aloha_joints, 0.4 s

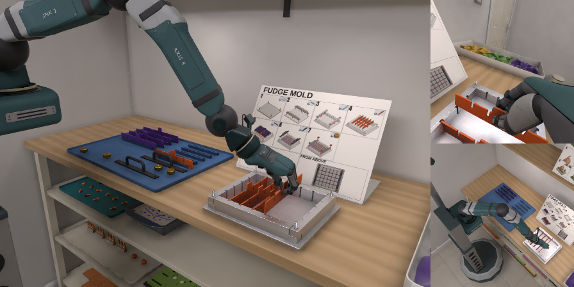R joints 60 62 88 -15 39, 436 -574 929, 46 -2 -89, 0 -100 2, 0, tips 16 40 124, 24 53 125, 7 53 125. Torso joints 780. Base. Camera -267 -925 1309, 73 60 -33, 63 -77 0
[1.039, 1.077, 1.530, -0.267, 0.689, 0.00, 0.016, 0.040, 0.124, 0.024, 0.053, 0.125, 0.007, 0.053, 0.125, 0.780, 0.000, 0.000, 0.000]

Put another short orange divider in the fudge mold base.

[1.040, 1.086, 1.467, -0.144, 0.686, 0.00, 0.016, 0.050, 0.120, 0.023, 0.048, 0.123, 0.006, 0.047, 0.122, 0.780, 0.000, 0.000, 0.000]
